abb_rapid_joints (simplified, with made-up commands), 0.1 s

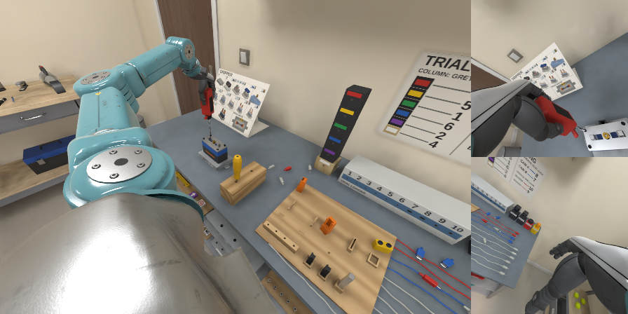R joints 117 93 -74 115 -88 92 -158, 369 -448 405, 0 0 -100, 100 0 0, 96, tips 15 -12 123, 21 106 124, 4 106 125. L joints 87 98 -72 65 84 -63 2, 340 768 280, -2 2 -100, -81 -58 0, 35, tips 15 -21 124, 21 -71 126, 4 -71 126. Torso joints 380. Base. Head 61 40. Camera 86 74 586, 37 67 -65, 87 -49 0
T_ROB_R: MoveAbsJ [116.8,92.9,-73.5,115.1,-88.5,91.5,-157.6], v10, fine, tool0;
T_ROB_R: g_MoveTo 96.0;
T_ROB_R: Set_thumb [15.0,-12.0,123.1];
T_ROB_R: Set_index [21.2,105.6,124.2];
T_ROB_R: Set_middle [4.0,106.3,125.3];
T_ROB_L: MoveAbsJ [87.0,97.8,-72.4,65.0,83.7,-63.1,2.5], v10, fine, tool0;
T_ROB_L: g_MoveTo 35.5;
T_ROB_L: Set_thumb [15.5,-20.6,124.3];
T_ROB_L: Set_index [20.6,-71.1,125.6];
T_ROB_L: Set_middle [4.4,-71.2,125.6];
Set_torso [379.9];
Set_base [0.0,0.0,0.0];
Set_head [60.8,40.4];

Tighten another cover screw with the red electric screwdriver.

T_ROB_R: MoveAbsJ [116.8,92.8,-73.5,115.2,-88.5,91.6,-157.5], v10, fine, tool0;
T_ROB_L: MoveAbsJ [86.6,97.7,-72.9,64.7,84.0,-62.5,1.8], v20, fine, tool0;
T_ROB_L: g_MoveTo 20.4;
T_ROB_L: Set_thumb [17.8,-57.5,110.5];
T_ROB_L: Set_index [20.3,-46.3,117.5];
T_ROB_L: Set_middle [4.6,-57.9,120.7];
